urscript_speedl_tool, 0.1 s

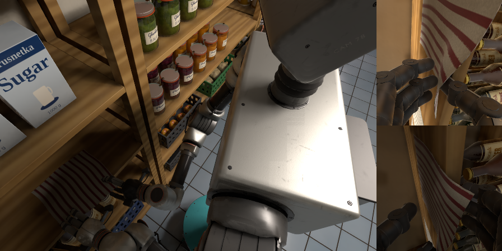R -275 796 261, -89 36 29, 33 93 -16, 55, tips 0 -37 145, 23 35 146, 0 35 146, -23 35 146. L -378 793 136, -83 36 42, 34 93 -13, 0, tips 0 8 144, 23 -15 147, 0 -9 147, -23 -15 147. Base. Camera 1798, 2 83 56, 100 -3 0

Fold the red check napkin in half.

speedl(in_tool([0.000, 0.000, 0.000, 0.00, 0.00, 0.00]), a=5) # right
rq_move(184) # right
set_thumb([0.000, 0.060, 0.020]) # right
set_index([0.000, 0.010, 0.020]) # right
set_middle([0.000, 0.020, 0.020]) # right
set_ring([0.000, 0.010, 0.020]) # right
speedl(in_tool([0.000, 0.000, 0.000, 0.00, 0.00, 0.00]), a=5) # left
rq_move(255) # left
set_thumb([0.000, 0.000, 0.000]) # left
set_index([0.000, 0.000, 0.000]) # left
set_middle([0.000, 0.000, 0.000]) # left
set_ring([0.000, 0.000, 0.000]) # left
set_base([0.000, 0.000, 0.00])
